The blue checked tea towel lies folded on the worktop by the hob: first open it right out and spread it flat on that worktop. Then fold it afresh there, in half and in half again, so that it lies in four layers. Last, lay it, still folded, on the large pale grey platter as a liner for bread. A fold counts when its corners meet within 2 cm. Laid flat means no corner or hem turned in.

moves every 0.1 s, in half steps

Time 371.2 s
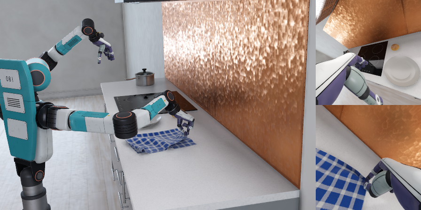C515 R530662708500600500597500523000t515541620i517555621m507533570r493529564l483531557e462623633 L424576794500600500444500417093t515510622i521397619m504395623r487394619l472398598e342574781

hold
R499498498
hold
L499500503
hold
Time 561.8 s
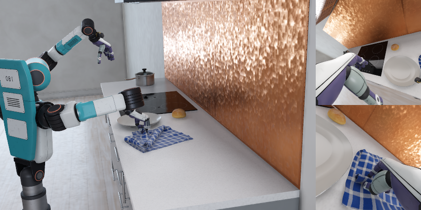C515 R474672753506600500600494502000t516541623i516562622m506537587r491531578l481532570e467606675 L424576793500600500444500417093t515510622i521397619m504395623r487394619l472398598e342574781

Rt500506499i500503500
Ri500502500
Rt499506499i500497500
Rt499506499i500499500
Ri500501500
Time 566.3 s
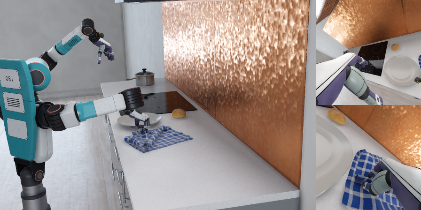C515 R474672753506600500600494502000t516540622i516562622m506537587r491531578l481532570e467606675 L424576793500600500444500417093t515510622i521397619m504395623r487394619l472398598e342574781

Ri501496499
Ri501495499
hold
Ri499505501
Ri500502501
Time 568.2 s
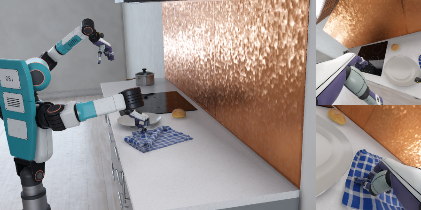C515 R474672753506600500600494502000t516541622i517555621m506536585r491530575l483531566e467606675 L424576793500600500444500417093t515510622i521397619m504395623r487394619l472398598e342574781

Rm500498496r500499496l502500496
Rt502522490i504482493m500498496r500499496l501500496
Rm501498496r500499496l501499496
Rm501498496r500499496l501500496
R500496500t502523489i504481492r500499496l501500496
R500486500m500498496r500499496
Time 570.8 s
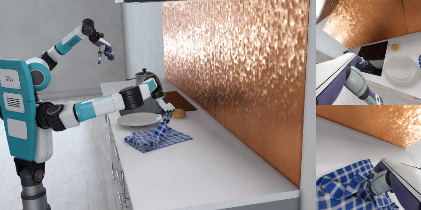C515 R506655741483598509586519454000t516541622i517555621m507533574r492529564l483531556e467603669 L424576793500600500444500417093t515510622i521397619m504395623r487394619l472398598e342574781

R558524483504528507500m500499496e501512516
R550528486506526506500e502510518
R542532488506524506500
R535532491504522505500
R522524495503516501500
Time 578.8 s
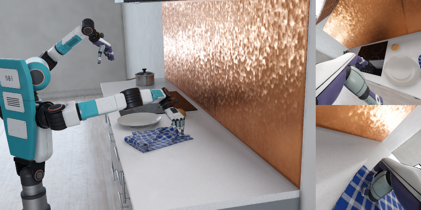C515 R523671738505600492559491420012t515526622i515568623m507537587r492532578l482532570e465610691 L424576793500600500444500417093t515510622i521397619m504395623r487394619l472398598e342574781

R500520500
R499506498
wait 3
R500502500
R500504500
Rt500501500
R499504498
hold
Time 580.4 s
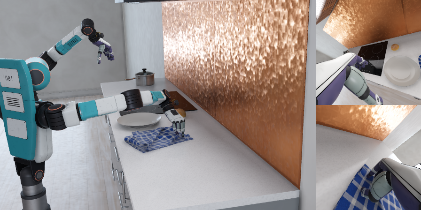C515 R523673737505600494559492419014t515524622i515570623m507537587r492532578l482532570e465612691 L424576793500600500444500417093t515510622i521397619m504395623r487394619l472398598e342574781

R506506492t500498501i500501500
R504506492t501495500i500504500
R504506492500500500500t501498500i500501500
R506506492501500502500t501496500i500504500
R506506492t501499500i500501500
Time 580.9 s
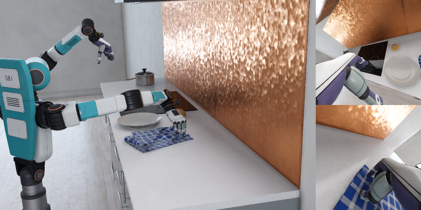C515 R524673736503600496559495419023t515517622i515574623m507537587r492532578l482532570e466612689 L424576793500600500444500417093t515510622i521397619m504395623r487394619l472398598e342574781

R506506492t501496500i500504500
R504506492500500500500t501500500i500501500
R506506492t501497500i500504500
R506506492500500500500t501500500i500502500
R506506492t501498500i500505500
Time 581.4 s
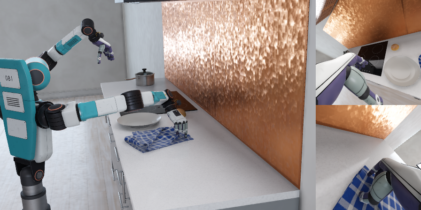C515 R526673734503600497559496419029t515513622i515578623m507537587r492532578l482532570e466612687 L424576793500600500444500417093t515510622i521397619m504395623r487394619l472398598e342574781

R504506492500500500500t501497499i500505500
R506506492t500493499i500507500
R506506492501500502500t500495499i500503500
R506504492t500494499i500505499
R504504492t501494500i500505499
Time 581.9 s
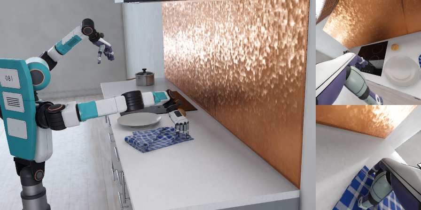C515 R527673732501600498559498419041t515505621i515586623m507537587r492532578l482532570e467612686 L424576793500600500444500417093t515510622i521397619m504395623r487394619l472398598e342574781

R504504492500500500500t500492500i500507499
R504504494t500495501i500504500
R504506494501498502500t500493500i500505499
R503504495t500491500i500507498
R501504497500500500500t500488500i500509498
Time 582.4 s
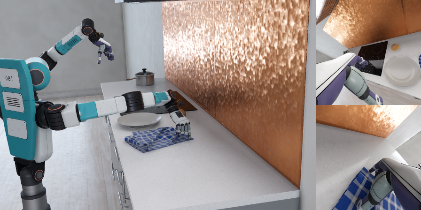C515 R528674731500600500559500419057t515494621i515596621m507537587r492532578l482532570e467613684 L424576793500600500444500417093t515510622i521397619m504395623r487394619l472398598e342574781

Rt500490500
Rt500493500
Rt500497500
Rt500501500
Rt500503500
Rt500504501
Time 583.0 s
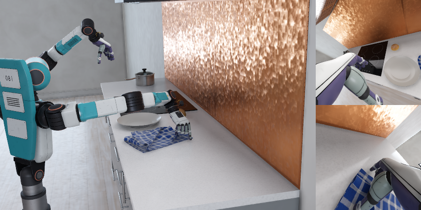C515 R528674731500600500559500419067t515487621i515600619m507537587r492532578l482532570e467613684 L424576793500600500444500417093t515510622i521397619m504395623r487394619l472398598e342574781

Rt500504501
R499492498t500505501
R499480498t500503500i500499500
R496474501497498499500t500505500i500496501
R491476505497496497500t500507500i500493502
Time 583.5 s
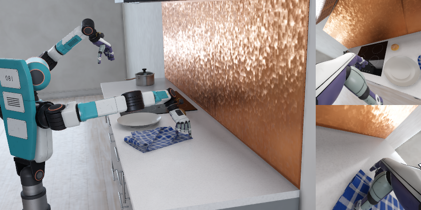C515 R528671731500600500559499419062t515491622i515600620m507537587r492532578l482532570e467611683 L424576793500600500444500417093t515510622i521397619m504395623r487394619l472398598e342574781

R487482506497494497500t500510501i500494502
R487486504497494497500t500510500i500493501
R485488505497494497500t500511500i500492501
R485488505497494497500t500510500i500491501
R485488507494492496500t500509500i500492501
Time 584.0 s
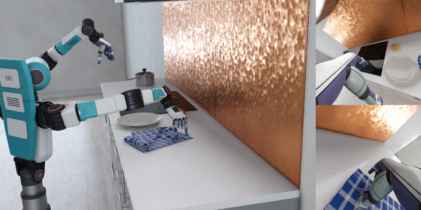C515 R524667732504600496564495423039t515508622i515586622m507537587r492532578l482532570e467609682 L424576793500600500444500417093t515510622i521397619m504395623r487394619l472398598e342574781

R485488507494492496500t500507500i500492501
R483488507497494497500t500506500i500491500
R483488506497494497500t500505500i500494500
R485488505495494497500t500505500
R485490505495494497500t500496500i500498500m500500499
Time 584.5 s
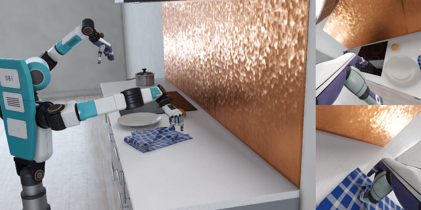C515 R520664734508599492568489428023t515518622i515576623m507537587r492532578l482532570e467607681 L424576793500600500444500417093t515510622i521397619m504395623r487394619l472398598e342574781

R483490507497492497500t501505499i501489499m500499497r500499498l501500499
R485488505497492497500t500498500i500499500m499500500r500499500l500501500
R489490504497496497500t499502500m500500501
Rt499503500
Rt500510498i500492499m500499499r500500498l501500500
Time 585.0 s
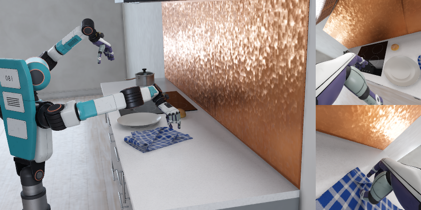C515 R517661736511599490571485432021t515519622i516573623m506536587r492531578l482533570e467606681 L424576793500600500444500417093t515510622i521397619m504395623r487394619l472398598e342574781

Rt500501500i499501500m500500499r500500499l501500501
R499500498t500499500m499500500
R503504497496492495500i500504501m500500501l500500501
R511510494489482487500i500501500
R514512491485478480500
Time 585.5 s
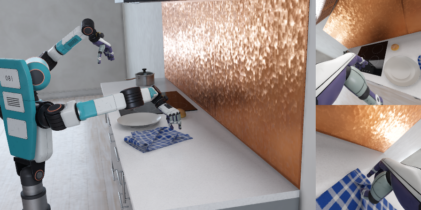C515 R518662735514598488574481435019t515521622i515574623m506536587r492531578l482532570e467607680 L424576793500600500444500417093t515510622i521397619m504395623r487394619l472398598e342574781

R512512492484478478500
R511516494486482483500e500502494
R508524493491488490500e499500498
R504526494496494495500e502508499
R504524492
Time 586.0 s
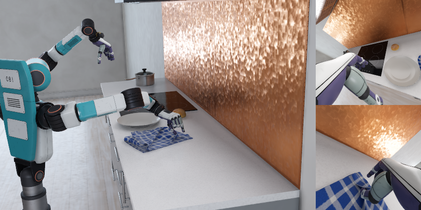C515 R522668733531593480579463451018t515521622i515573623m506536587r492531578l482532570e467608678 L424576793500600500444500417093t515510622i521397619m504395623r487394619l472398598e342574781

R506516487
R511508482
R515500481
R517498480
R518498486
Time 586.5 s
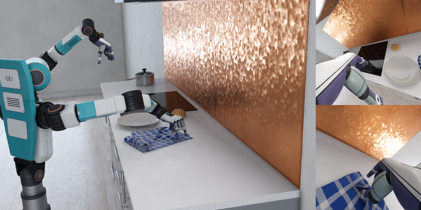C515 R525670728531593480579463451018t515521622i515573623m506536587r492531578l482532570e468610675 L424576793500600500444500417093t515510622i521397619m504395623r487394619l472398598e342574781

R520500491
R524500496
R525498498
R525498500
R526498502e500510506
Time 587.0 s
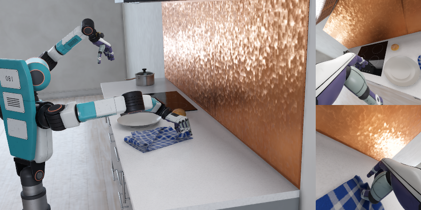C515 R532671727531593480579463451019t515521622i515573623m506536587r492531578l482532570e468611675 L424576793500600500444500417093t515510622i521397619m504395623r487394619l472398598e342574781

R525498505e501514508 Le504504499
R525498505
R518498503
hold
hold
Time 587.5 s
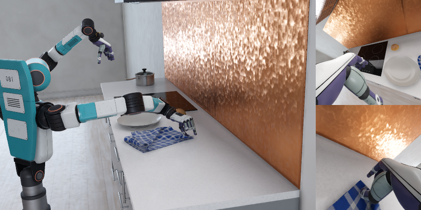C515 R537671728531593480579463451019t515521622i515573623m506536587r492531578l482532570e468613678 L424576793500600500444500417093t515510622i521397619m504395623r487394619l472398598e342575781

hold
R499474498
R496450499t500501501
R474448511503498503500t500498501i500502500
R449460523505496509500t500498500
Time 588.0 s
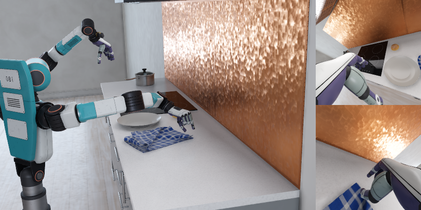C515 R533662730530594482580466451020t515520622i515574623m506536587r492531578l482532570e468610676 L424576793500600500444500417093t515510622i521397619m504395623r487394619l472398598e342575781

R426470532506496513500e496476495
R411476537509496516500e496474501
R406478541510496518500
R404482542510496518500
R404492540507496515500
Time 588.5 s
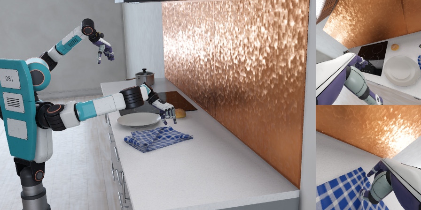C515 R508656741517598491586481453021t514519622i515575623m506536587r492531578l482532570e467605675 L424576793500600500444500417093t515510622i521397619m504395623r487394619l472398598e342574781

R402500536505498509500e495490525
R400508535502500508500e493486530
R397510533502500508500e489478537
R397514533502500508500e484470543
R399512533502500508500e482470548
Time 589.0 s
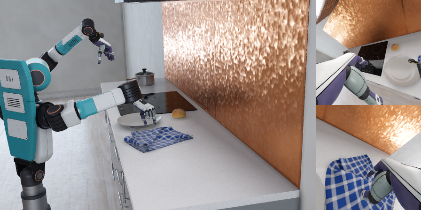C515 R481659750511599494587488453021t514519622i515575623m506536587r492531578l482532570e465600684 L424576793500600500444500417093t515510622i521397619m504395623r487394619l472398598e342575781

R399512531502500508500e479470551
R404512529e477472552
R440508517501502504500e484484535
R481502506
R500500500501500502500
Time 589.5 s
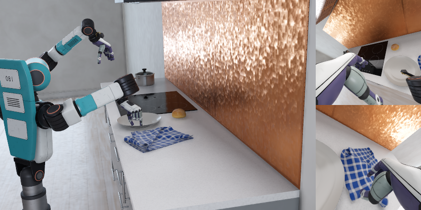C515 R465661755508600496587491452021t514519622i515575623m506536587r492531578l482532570e460595694 L424576793500600500444500417093t515510622i521397619m504395623r487394619l472398598e342575781

hold
hold
hold
hold
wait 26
R498500501499498498500
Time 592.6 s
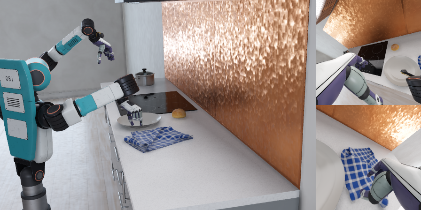C515 R465661755507600496587492452021t514519622i515575623m506536587r492531578l482532570e460595694 L424576793500600500444500417093t515510622i521397619m504395623r487394619l472398598e342574781

R489506504497492490500
R478514509494484481500
R475516512491478478500
R474516511491478478500
R477520507493480479500
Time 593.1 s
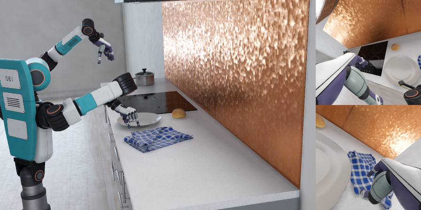C515 R460665758526596492591473469021t514519622i515575623m506536587r492531578l482532570e457595701 L424576793500600500444500417093t515510622i521397619m504395623r487394619l472398598e342574781

R483522506494484481500
R491522505496492489500
R496524501
R506520498
R511512496
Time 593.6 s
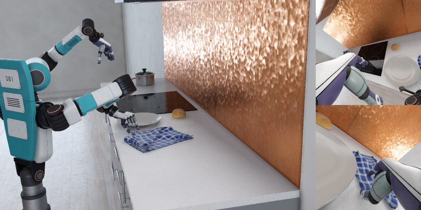C515 R459671759533594491590466474021t514519622i515575623m506536587r492531578l482532570e456598706 L424576793500600500444500417093t515510622i521397619m504395623r487394619l472398598e342574781

R515504495
R517500494e503496491
R519498494e503492489
R517498494
R511498496
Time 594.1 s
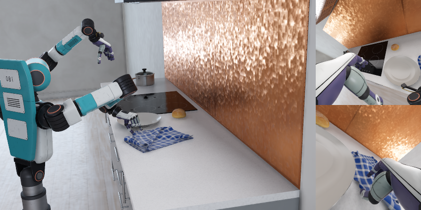C515 R464671757533594491591466474021t515519622i515575623m506536587r492531578l482532570e457597703 L424576793500600500444500417093t515510622i521397619m504395623r487394619l472398598e342575781

hold
R499500498
hold
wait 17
R500500500501500502500t501503500i500498500
R500500500500500506500t501502500i500495500
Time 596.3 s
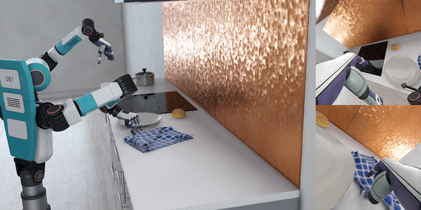C515 R464671757533594491591466474021t515519622i515575623m506536587r492531578l482532570e457597703 L424576793500600500444500417093t515510622i521397619m504395623r487394619l472398598e342575781

R497500499501500508500t500505500
R496500501502498506500i500490499m500500499l501500500
R496500501502498506500t499500500i500496500m500501500
R496500501502500506500t500502500i500497500
R496502499502500508500t500504500i500496499
